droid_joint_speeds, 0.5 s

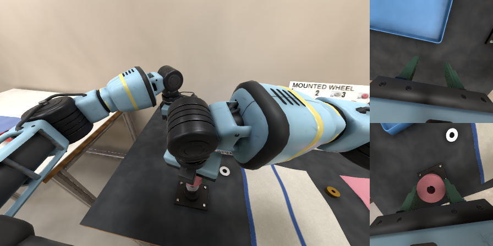R joints 126 8 -85 114 89 -97 116, 379 24 993, 20 -4 -98, -18 -98 0, 56. L joints 116 23 -80 74 87 -98 -41, 599 138 967, 0 -1 -100, -100 2 0, 59. Torso joints 400. Base. Camera 201 16 1316, 77 14 -63, 18 -98 0

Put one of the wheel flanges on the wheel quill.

[-0.06, 0.00, -0.07, 0.02, -0.09, 0.04, 0.02, 0.58, 0.00, 0.00, 0.00, 0.00, 0.00, 0.00, 0.00, 0.46, 0.000, 0.000, 0.000, 0.000]
